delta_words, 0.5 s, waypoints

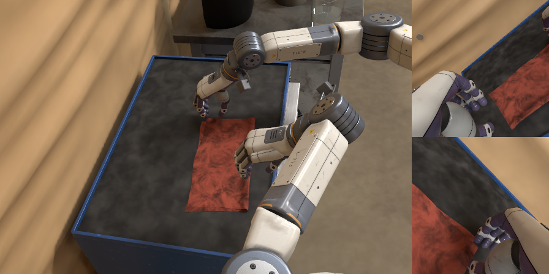R -65 850 849, 0 100 0, -100 0 2, 25, tips 15 27 124, 21 67 125, 4 67 125, -13 67 122, -27 69 110. L 39 716 552, -16 99 4, 95 16 -25, 27, tips 15 -26 125, 21 -67 125, 4 -67 125, -13 -68 122, -27 -69 109. Base. Camera 1844, -8 74 67, 99 10 0

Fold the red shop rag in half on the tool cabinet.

R left 5 down 3 away 2 ccw 1 open 12t500494500i500506500m500506500r500506500l500506500 L right 0t500500500r500500500l500500500 B500500500
